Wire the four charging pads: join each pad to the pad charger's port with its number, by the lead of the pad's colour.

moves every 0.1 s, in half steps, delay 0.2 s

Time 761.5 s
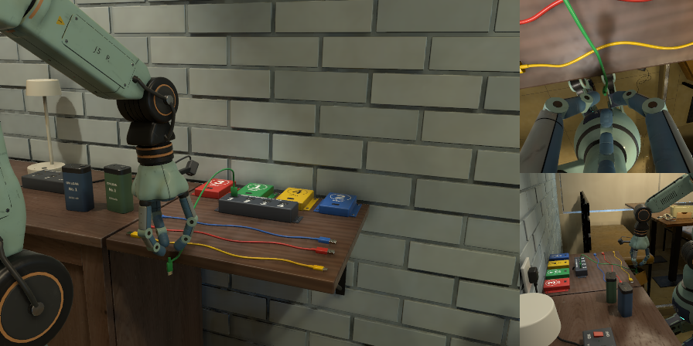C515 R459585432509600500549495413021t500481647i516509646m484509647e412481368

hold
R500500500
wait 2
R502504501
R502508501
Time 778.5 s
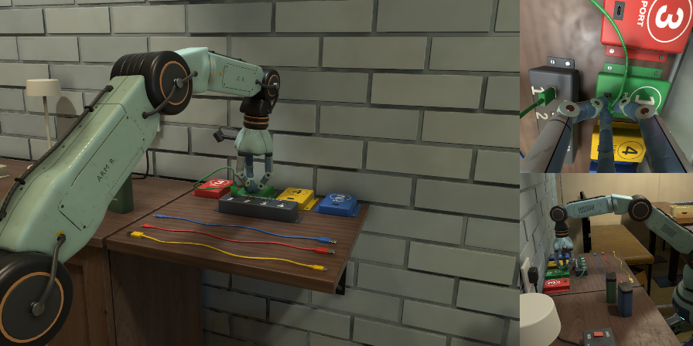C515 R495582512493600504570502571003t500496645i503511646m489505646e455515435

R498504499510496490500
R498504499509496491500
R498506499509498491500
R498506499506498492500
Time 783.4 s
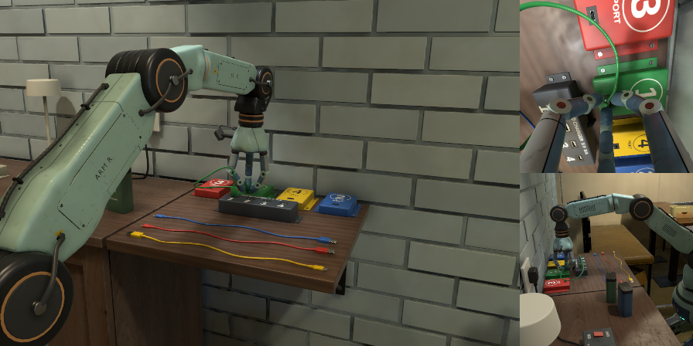C515 R493581513498600501590502543014t500485646i513507647m487507647e453514436

R499490502497510498500
R499494502
R500496500
R500496500
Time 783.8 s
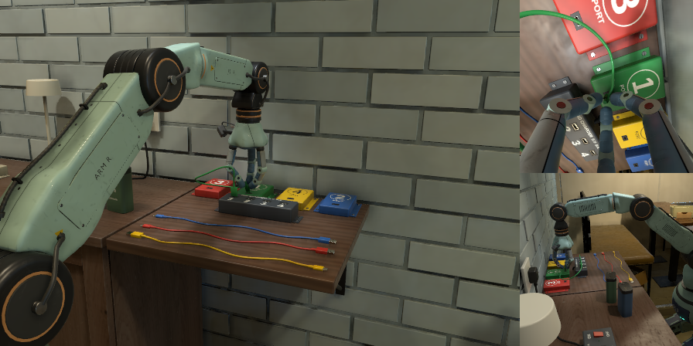C515 R493579513500600500595500532013t500485646i512507647m488507647e452514436

hold
hold
R500500500
R500500500501502498500
R499500502499502494500
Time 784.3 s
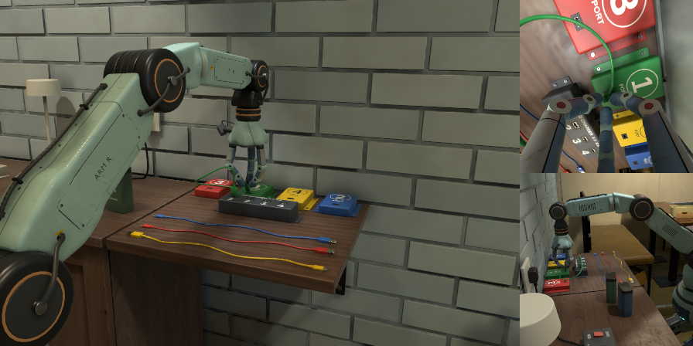C515 R493578513500600500595500532013t500485646i512507647m488507647e452514436

R496500502498504489500
R493500503497506483500
R494500501494506481500
R493502503494508481500
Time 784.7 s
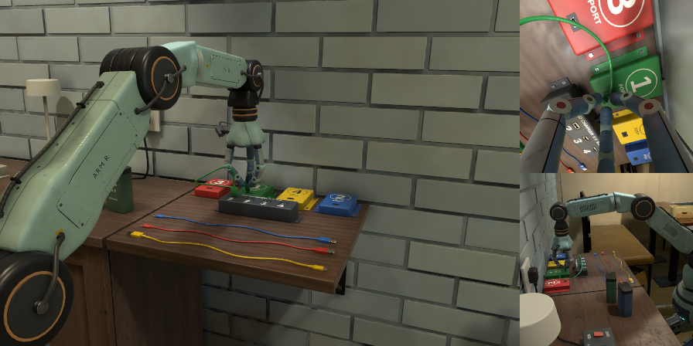C515 R493578513508600499596493529013t500485646i512507647m488507647e450513436

R493504503496508482500
R494502501496506482500
R496500499496504485500
R497500500498504489500
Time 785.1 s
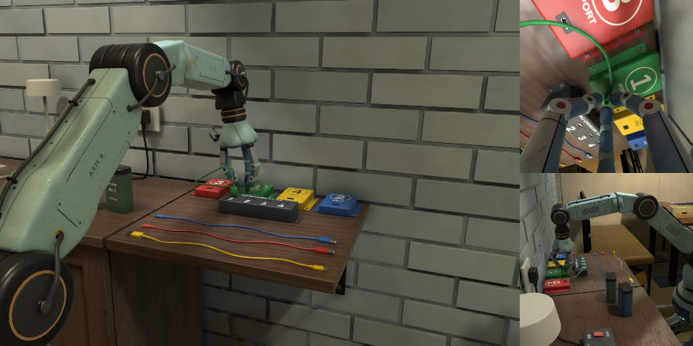C515 R492579513521598494595481524013t500485646i512507647m488507647e446512437

hold
R500502500500502497500
R500500500498500499500
hold
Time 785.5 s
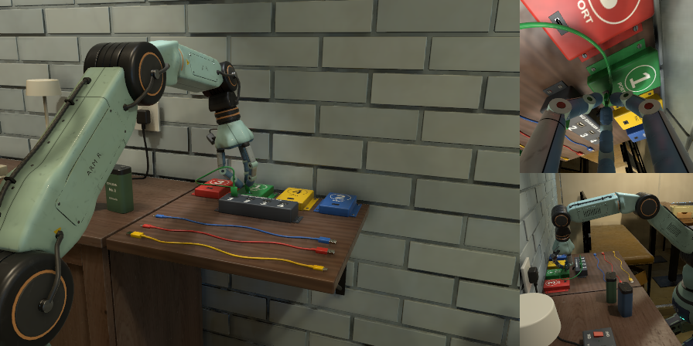C515 R492579513526596492594476522013t500485646i512507647m488507647e445512437

hold
Rt500504500i496497500m505498500
hold
Rt500504500i495497500m505497500
Rt500504501i495497500m500499500
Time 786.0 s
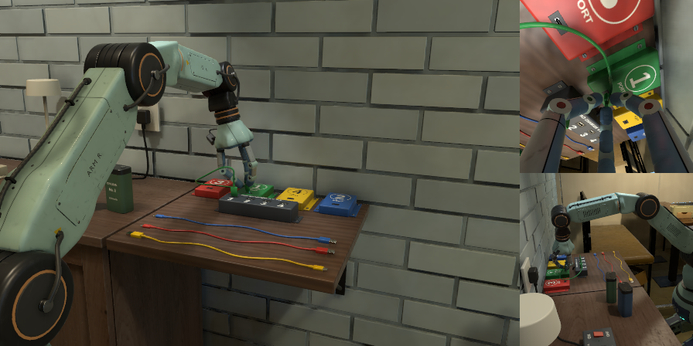C515 R492579513526596492594476523009t500487646i511506647m489506647e445512437

Rt500504500i495497499
Rt500501500i497499499m503498499
R500502500t500504497i493496496m509495496
Rt500505497i492495495m510494495
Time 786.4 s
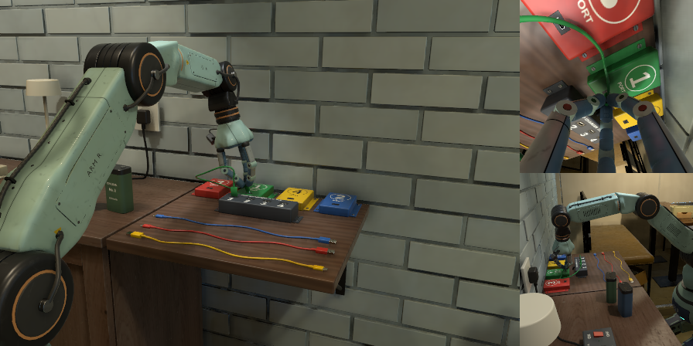C515 R492579513526596492594476523004t500491647i508504648m490505647e445512437

Ri493496496m508496496
Ri493496496m507496496
Rt500504498m508496496
Ri492496496
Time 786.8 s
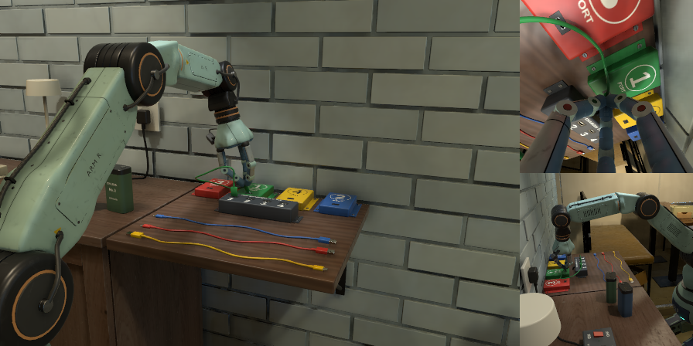C515 R492578513526596492594476523000t500492646i506503647m493503646e444512437

hold
hold
R502504501500500503500
R503504500501500506500
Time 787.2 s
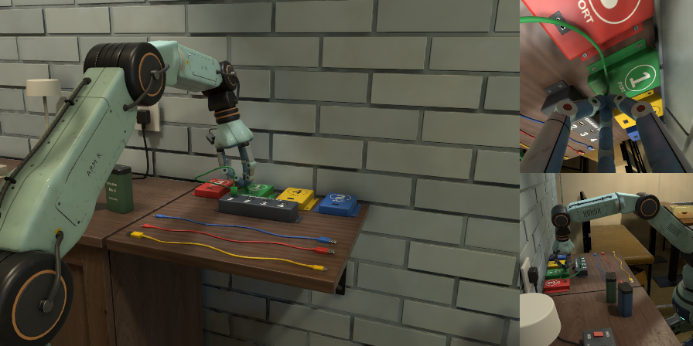C515 R492578513527596492594476523000t500492646i506502647m493503646e444512437

R504504498503500510500
R506504499503500512500
R506504502502500514500
R506504502502500514500t500505498
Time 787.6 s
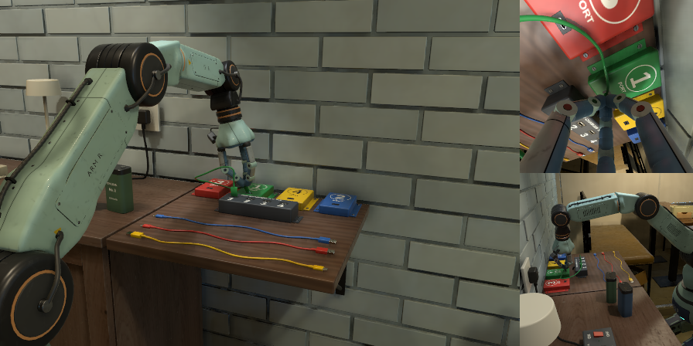C515 R492578513521597493595480522000t500492646i506502646m493503646e446512437

R506506499503500512500
R506506499503500512500
R507506500502500514500
R507506500502500514500
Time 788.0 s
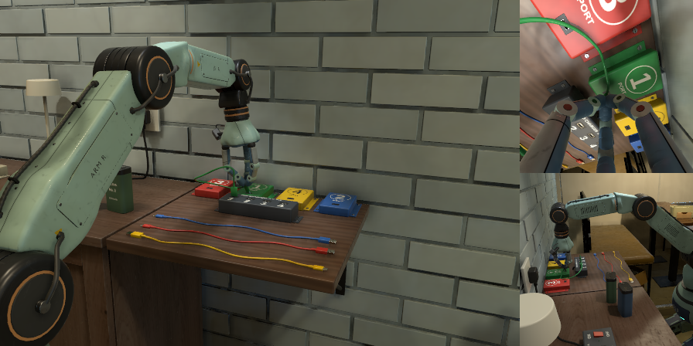C515 R492578513512599495597489522000t500492646i506502646m493503646e449514437

R508506499503500512500
R506506499502500511500
R504506501501500508500
R504506501501500506500
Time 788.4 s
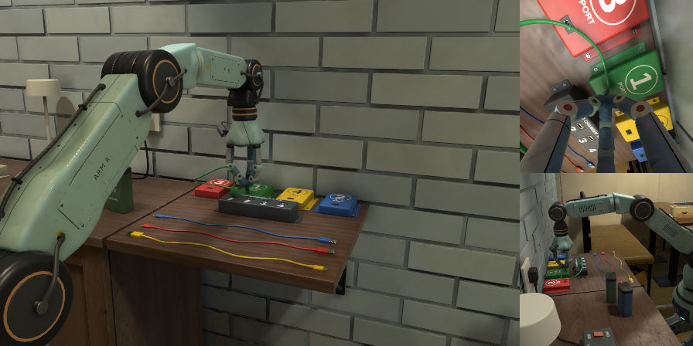C515 R493578513503600498598498522000t500492646i506502646m493503646e452515437

hold
hold
hold
hold
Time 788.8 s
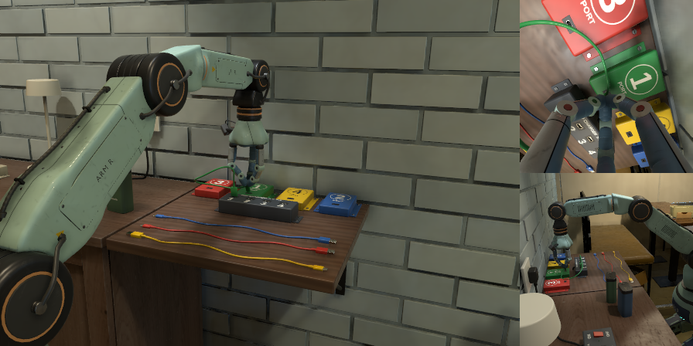C515 R494578513499600498598501522000t500492646i506502646m493503646e453516437

R502506501
R504506501
hold
R502508501
R502510501
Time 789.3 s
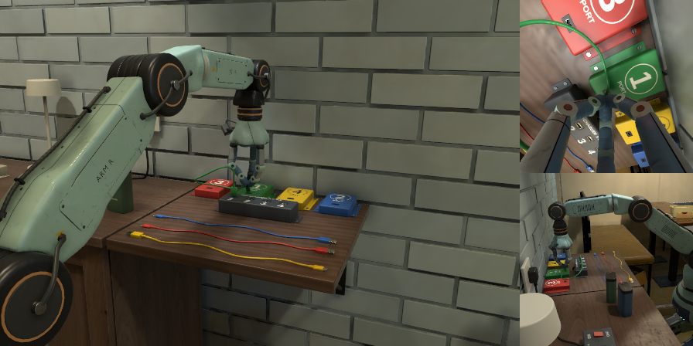C515 R494578513499600498598501522000t500492646i506502646m493503646e453516437

R502512501
R502512501
R502514501
hold
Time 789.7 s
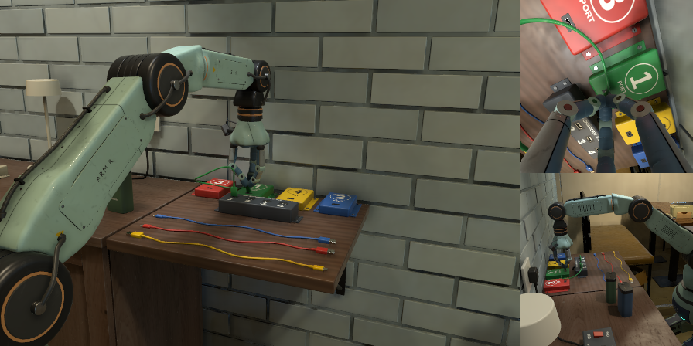C515 R494579512499600498598501522000t500492646i506502646m493503646e453516437

hold
R502514504
R504514505
hold
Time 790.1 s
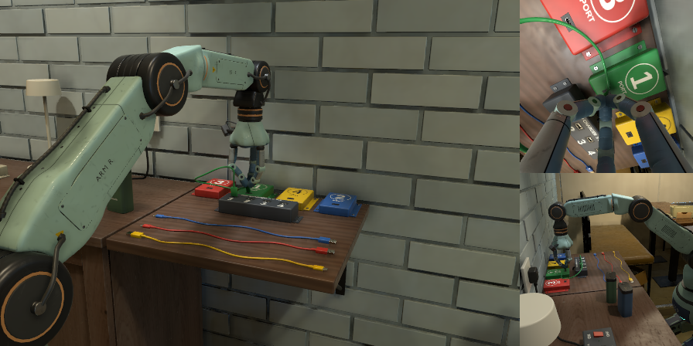C515 R494579512499600498598501522000t500492646i506502646m493503646e453516437

R505512504
Rt500506497i492496495m509496495
Ri490496494m511495494
R503510502t500507496i489495493m512494493
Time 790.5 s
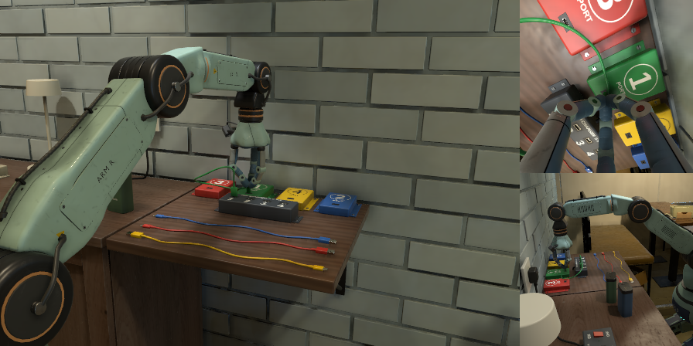C515 R495579513499600498598501522000t500492646i506502646m493503646e454517438

Rt500508496
hold
hold
R500510503
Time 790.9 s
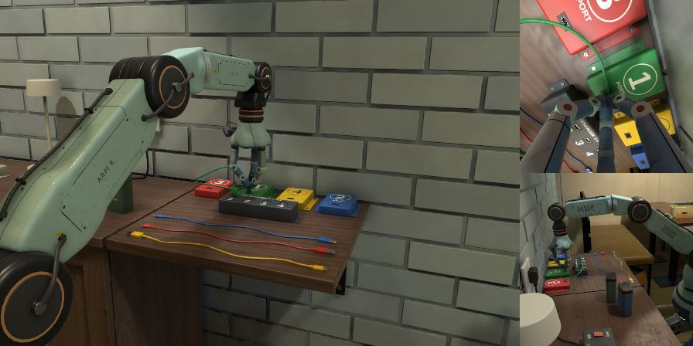C515 R495579513499600498598501522000t500493646i505502646m494503646e454517438

R500512503
R500514503
R500516503
hold
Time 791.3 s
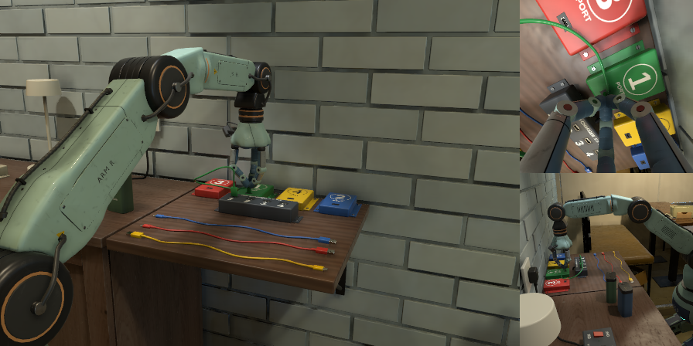C515 R495579513499600498598501522000t500493646i505502646m494503646e454517438

hold
R500510503
R500504503
R500500503
R502496501
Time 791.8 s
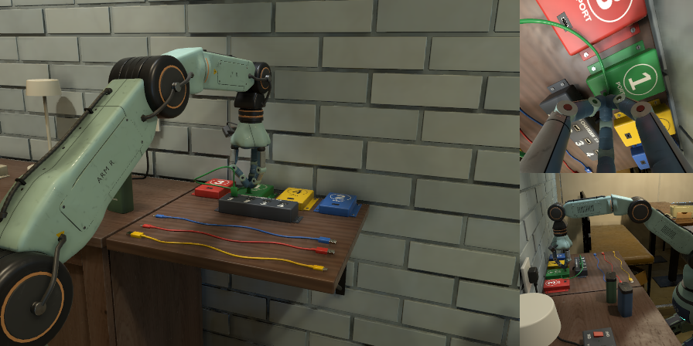C515 R495579513499600498598501522000t500493646i505502646m494503646e454517438

R502496501
hold
Rt500506497i491496495m511495494
Rt500507497i490495494m512494494
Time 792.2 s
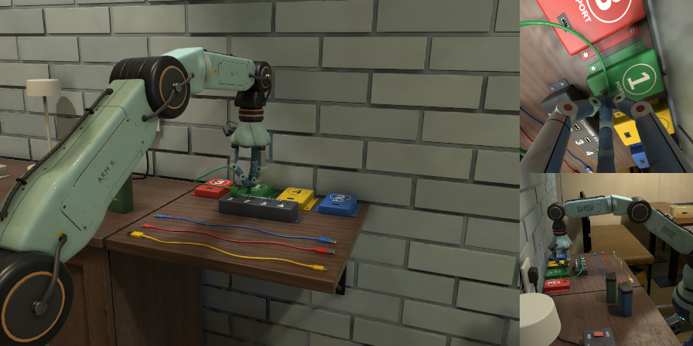C515 R495579513499600498598501522000t500493646i505502646m494503646e454517438

R498498499m512494493
R500488500t500501498i495499496m506497496
R500476500t500492500i506505500m495504499
R500470500t500485501i514509501m488508500
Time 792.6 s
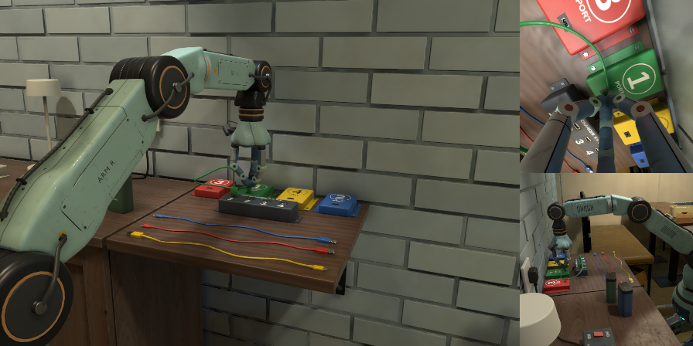C515 R495578513499600498598501522000t500493646i505502646m494503647e454517438

R500470500t500486501m487508500
R502470501i510506501m490506501
R500472500
R500484500
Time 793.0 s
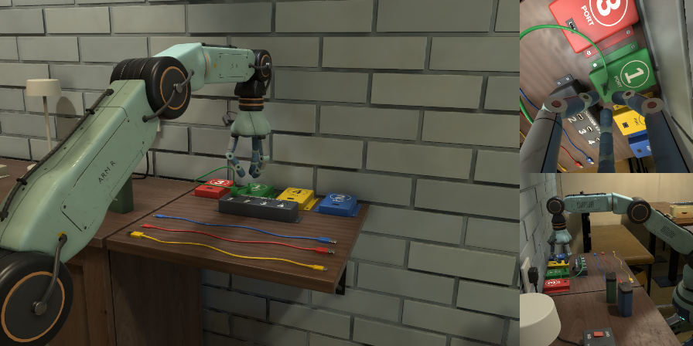C515 R495571513499600498598501522026t500478646i518510647m482510646e454518438

R500496500
hold
hold
R504490495500492500500
R508480489500484500500
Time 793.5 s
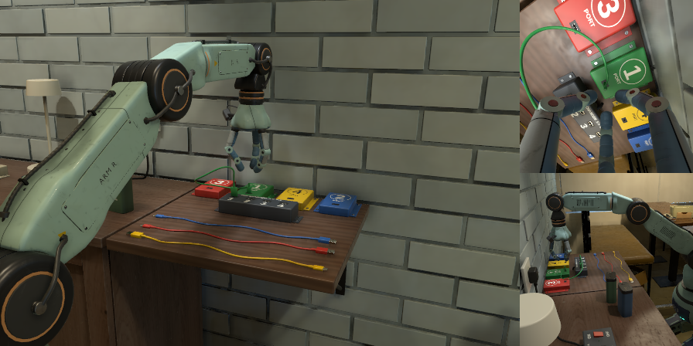C515 R495569513499600498598501522029t500477646i520511647m481511646e455518439

R512470479500474500500
R516464475500464500500
R514464473500462500500
R514468473499462502500
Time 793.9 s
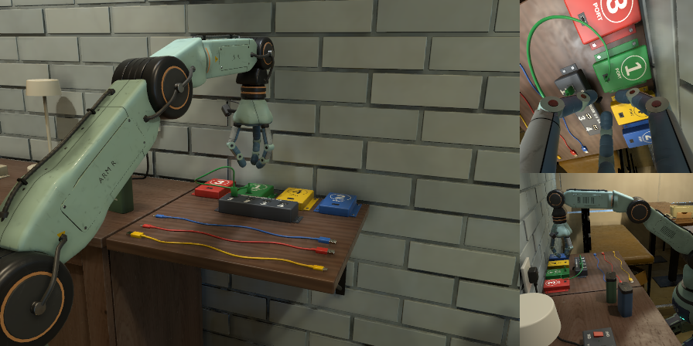C515 R497564510500600498593501537029t500477646i520511647m480511646e455516436

R516480472499462502500
R516490472500462500500
R517494473500462500500
R519496474498462499500
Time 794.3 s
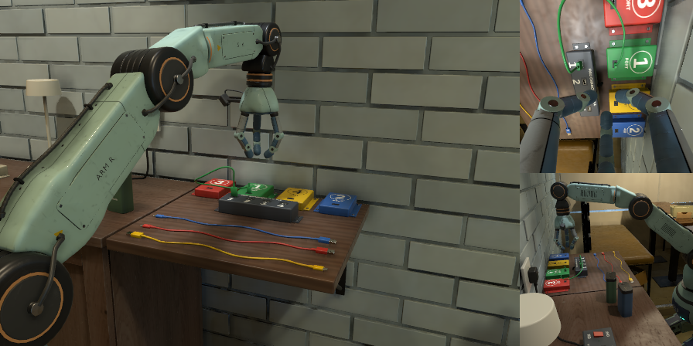C515 R500558504499600498578502563029t500477646i520511647m480511646e455512432

R519498474498462499500
R517498470500462500500
R517498470500464500500
R517498470500462500500
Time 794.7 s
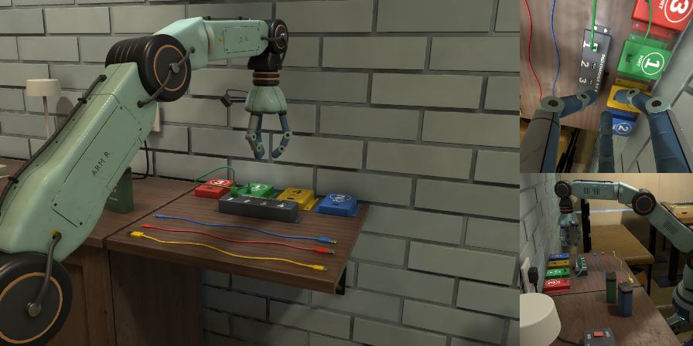C515 R504557498500600498556502583029t500477646i520511647m480511646e455508428

R517498473500462500500
R517500473500462500500
R518500471500462500500
R518498471500462500500
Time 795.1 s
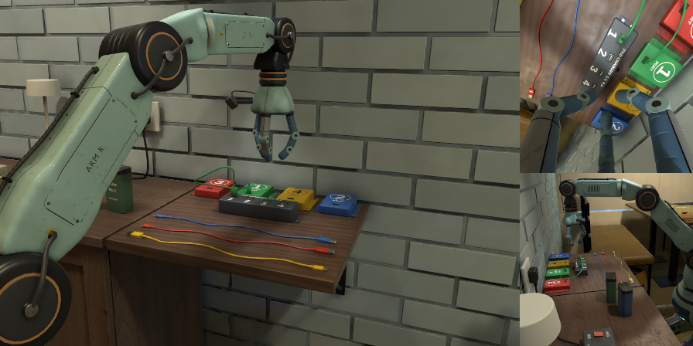C515 R508557491501600498530502595029t500477646i520511647m480511646e455504424

R520500472498462499500
R519500470498462499500
R518500468500462500500
R518500468500462500500
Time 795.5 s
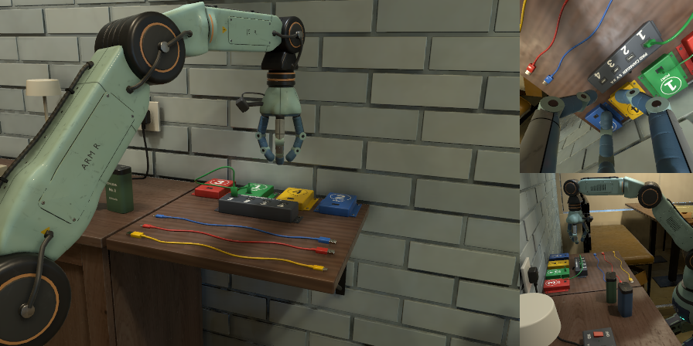C515 R512557485501600498500502600029t500477646i520511647m480511646e455502420

R517500470498462499500
R515500469495464496500
R515502466490466493500
R516504465487466488500
